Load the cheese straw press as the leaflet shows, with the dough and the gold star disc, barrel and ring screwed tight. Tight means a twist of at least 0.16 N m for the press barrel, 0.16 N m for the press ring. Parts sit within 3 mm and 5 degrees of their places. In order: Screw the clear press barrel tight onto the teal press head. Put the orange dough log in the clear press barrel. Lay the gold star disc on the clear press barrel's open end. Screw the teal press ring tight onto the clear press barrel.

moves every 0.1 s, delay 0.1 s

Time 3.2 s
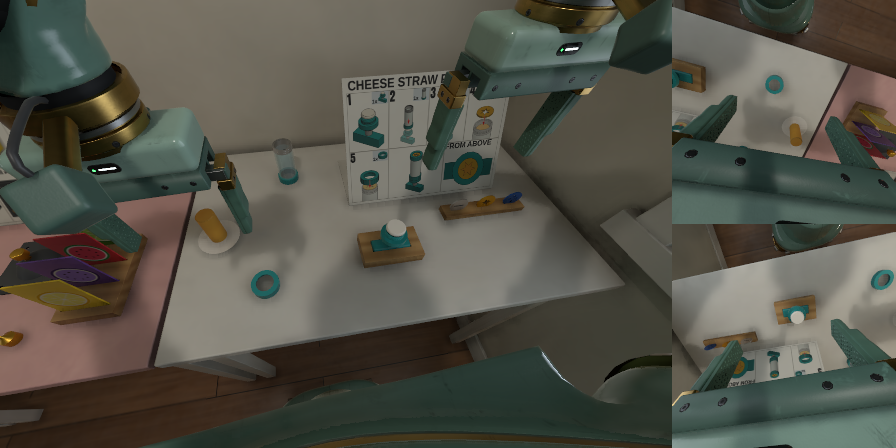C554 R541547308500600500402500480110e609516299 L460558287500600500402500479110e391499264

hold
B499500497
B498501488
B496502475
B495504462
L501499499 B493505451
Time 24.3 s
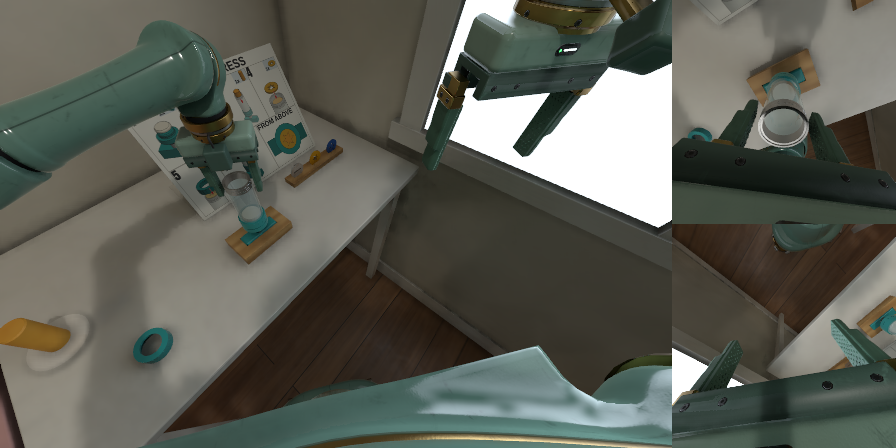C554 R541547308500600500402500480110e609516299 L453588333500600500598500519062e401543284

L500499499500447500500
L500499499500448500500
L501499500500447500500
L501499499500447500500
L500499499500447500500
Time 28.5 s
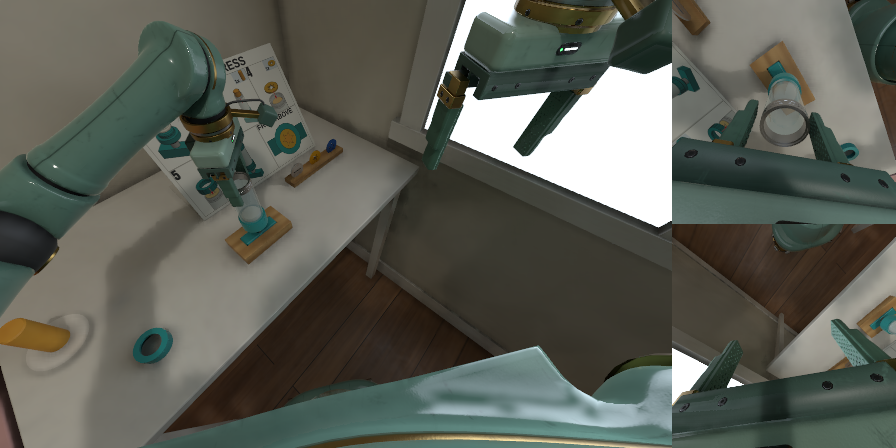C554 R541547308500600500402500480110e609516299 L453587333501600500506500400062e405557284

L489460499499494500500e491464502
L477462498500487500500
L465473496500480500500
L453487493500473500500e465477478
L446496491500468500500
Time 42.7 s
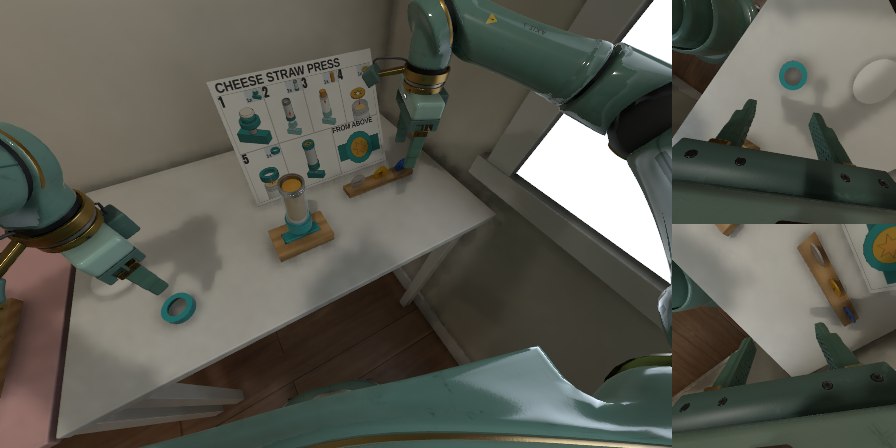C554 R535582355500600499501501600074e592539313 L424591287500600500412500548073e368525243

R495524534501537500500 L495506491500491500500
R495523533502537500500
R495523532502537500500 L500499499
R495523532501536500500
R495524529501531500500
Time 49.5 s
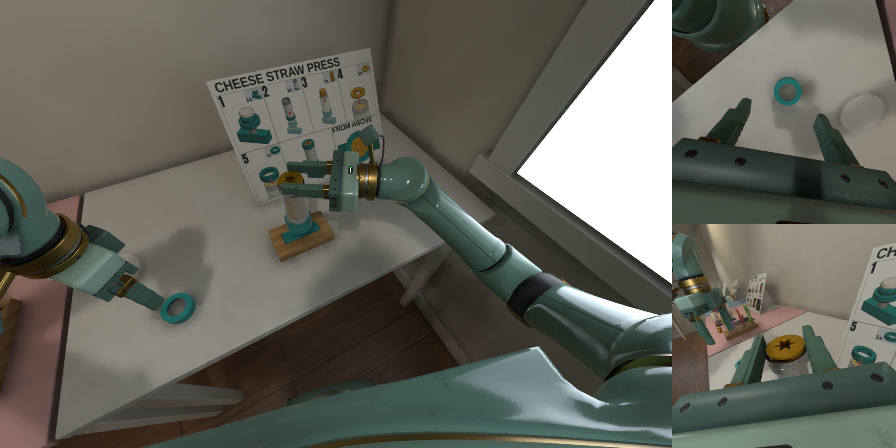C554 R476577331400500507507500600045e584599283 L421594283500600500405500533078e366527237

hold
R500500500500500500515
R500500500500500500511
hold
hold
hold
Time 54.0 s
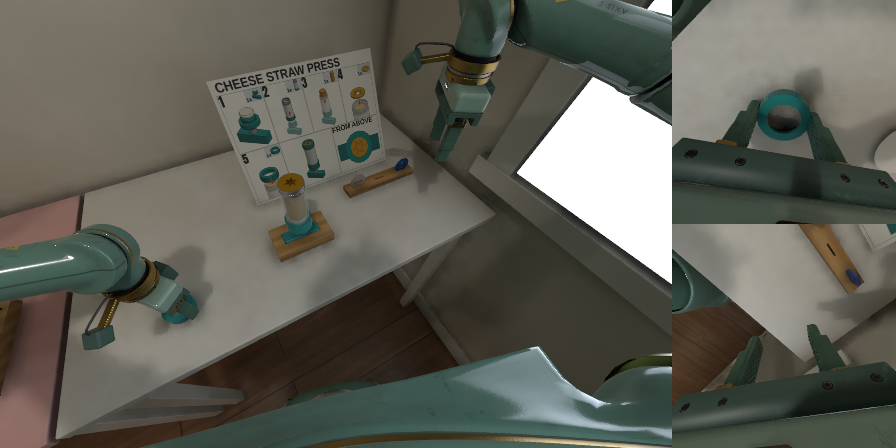C554 R549575349500600500507500600056e605532305 L420627287500600500405500533058e369542246

L509468508501492499500
L518459516502486499500
L530453523503478498500e513472526
L538452528503472497500e519468534
L544452530503469496500e524465536
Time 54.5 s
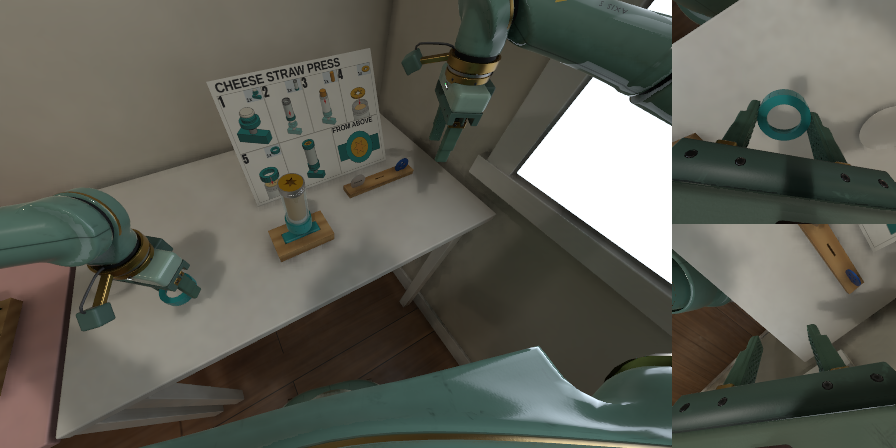C554 R549575349501600500507500600056e606532305 L427610293501600504401501512058e371533251

L546452531504468495500
L547450533504467494500
L547451533504467494500
L547451534503467493500
L546453533503467492500
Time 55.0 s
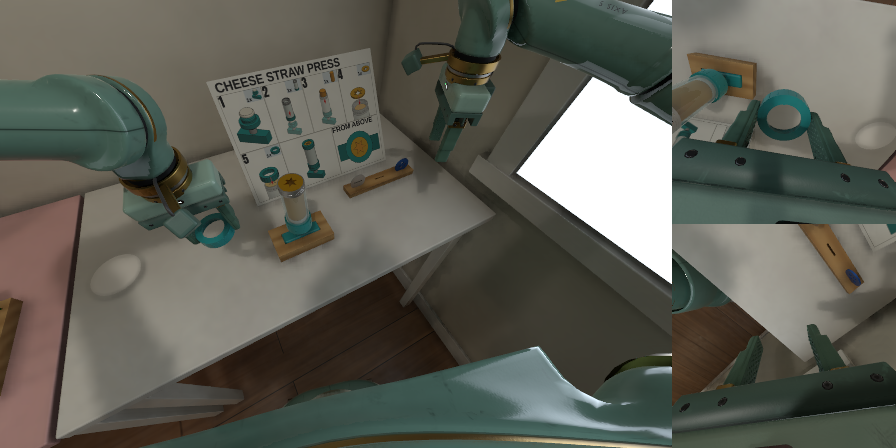C554 R549575349501600500507500600056e605532305 L451585310505599511411509456058e387514269

L546463531503467492500
L545476528504468492500
L538495525503473492500
L528510522502479493500
L515518514502487496500
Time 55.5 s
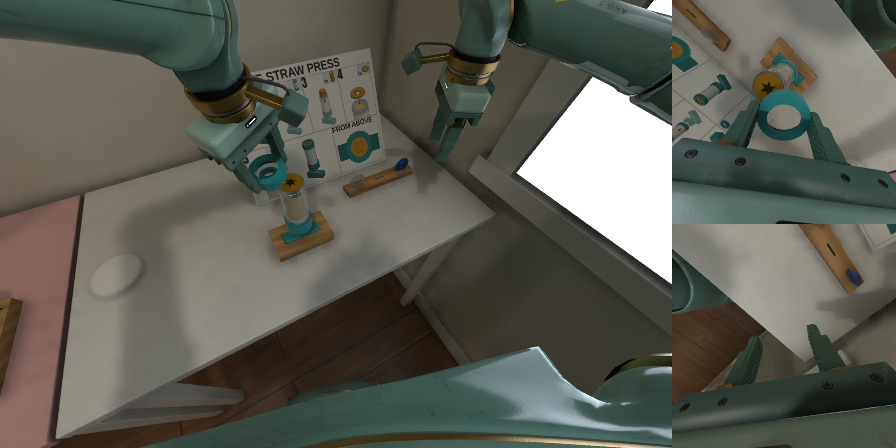C554 R549575349501600500507500600056e605532305 L474569326509598520450522416058e408500278

L507519507502494498500
L502515502501498499500
L499509501
hold
L499501500
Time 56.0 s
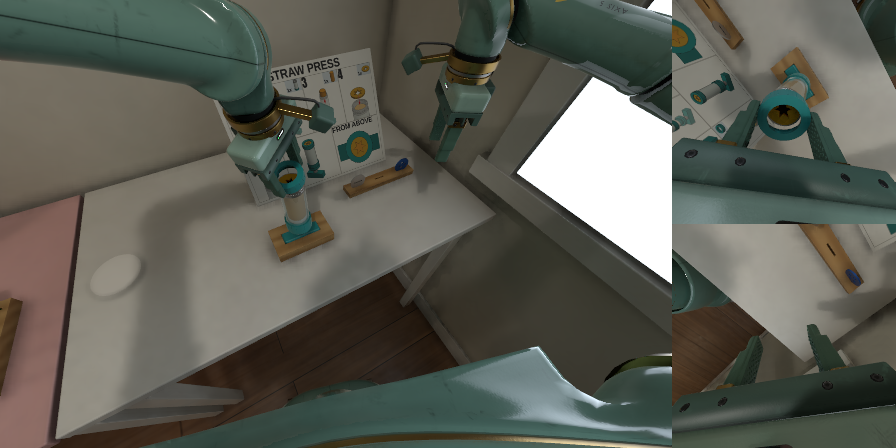C554 R549575349500600500507500600056e605532305 L479577330510597522462525411058e413503282

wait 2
L499501499
L499502500
L499502501
L500500503
L500500503
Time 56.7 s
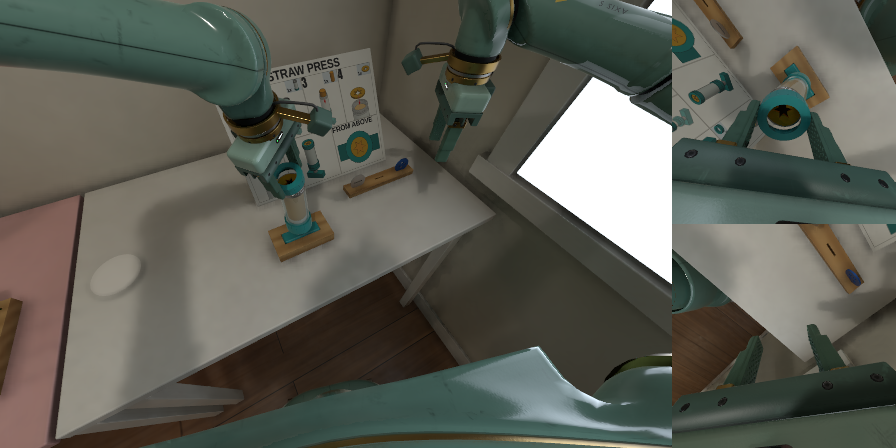C554 R549575349500600500507500600056e605532305 L478578330510597522462525411058e412504282

L501501502499500500500
L500502500497500501500
L501503500494500503500
L501504500492500505500
L500505500490500505500
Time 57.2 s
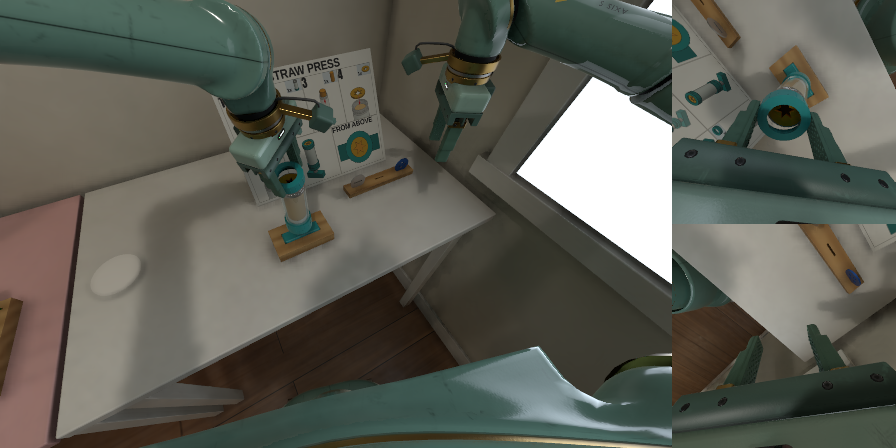C554 R549575349501600500507500600056e605532305 L478578331509598518462520410058e415505284

L500500500500500500500
L500499500505500498500
L500499499
hold
hold
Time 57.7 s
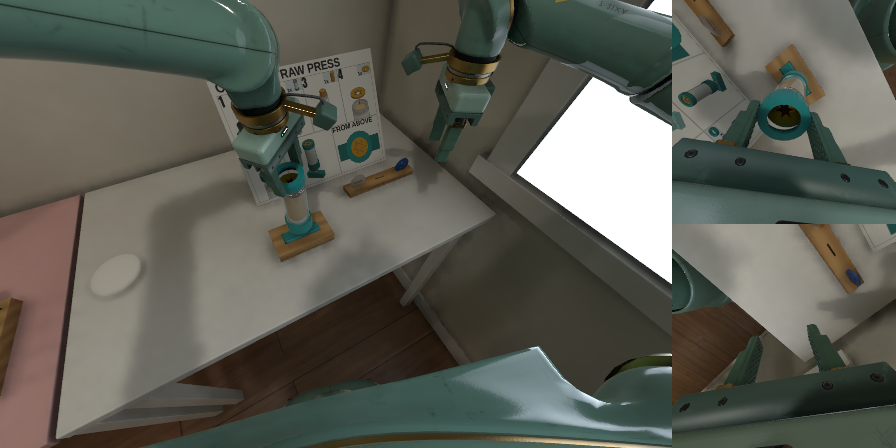C554 R549575349501600500507500600056e606532305 L478578331507599515462517409058e416505284

hold
hold
L501499500
L502498501
L502499501497500501500
L501502501493500503500
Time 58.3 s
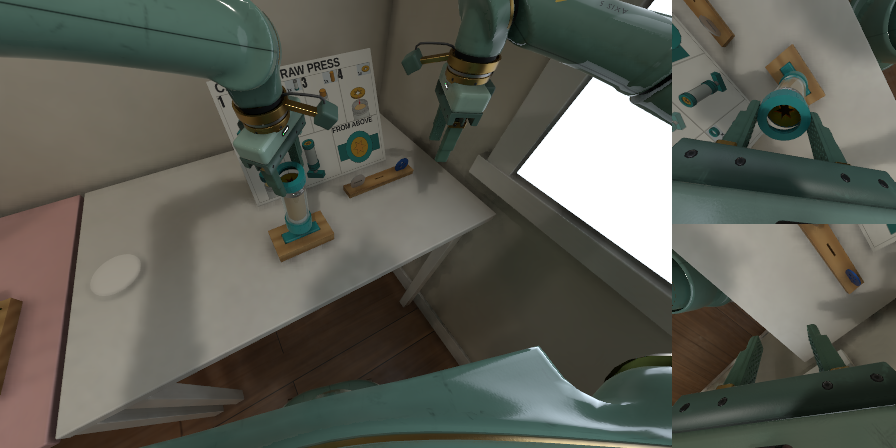C554 R549575349501600500507500600056e605532305 L479578331507599514461516409058e417505284

L501504500490500505500
L501505500490500506500
L500506499494500504500
L500499499501500499500
hold
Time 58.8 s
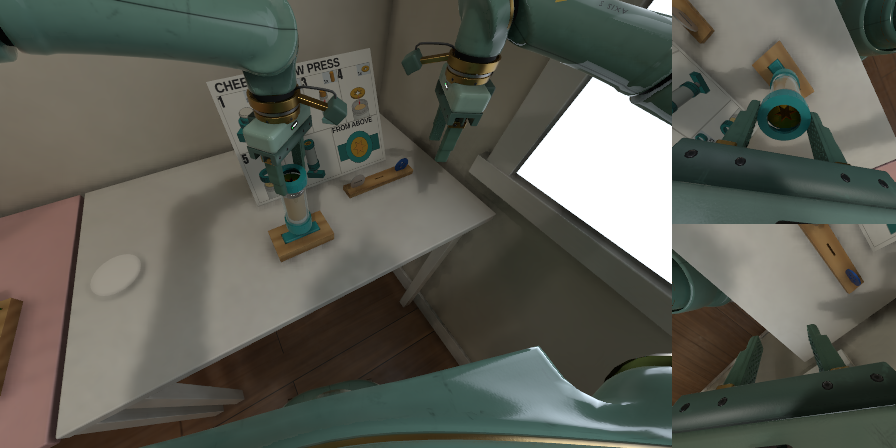C554 R549575349501600500507500600056e605532305 L479579331499600500461500408058e424507288

hold
hold
hold
hold
hold
L500498499499500501500
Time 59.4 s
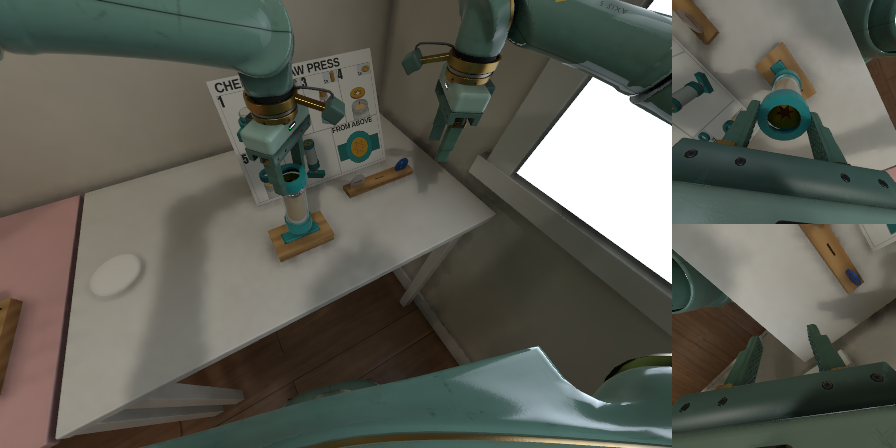C554 R549575349500600500507500600056e605532305 L479579331501600503461503408058e422506287

L500497499498500502500
L500496499502500501500
L500497499508500498500
L499497498512500495500
L498497497513500494500
